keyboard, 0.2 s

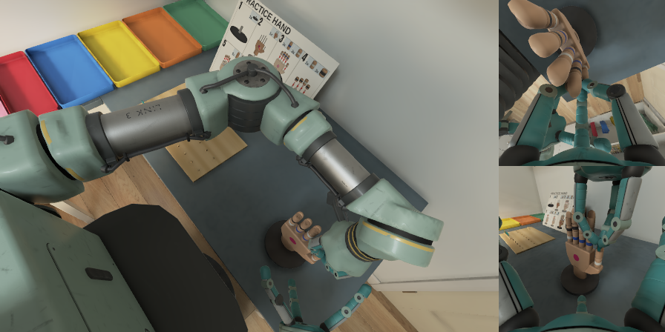R 180 527 32, 16 0 99, 85 50 -14, 142, tips 0 -109 127, 96 55 129, -96 55 129. L 222 519 68, 0 100 0, 75 0 66, 0, tips 0 8 146, 7 -4 145, -6 -3 146. Base. Camera 690, 10 88 46, 99 -11 0

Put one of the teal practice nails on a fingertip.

L> f1
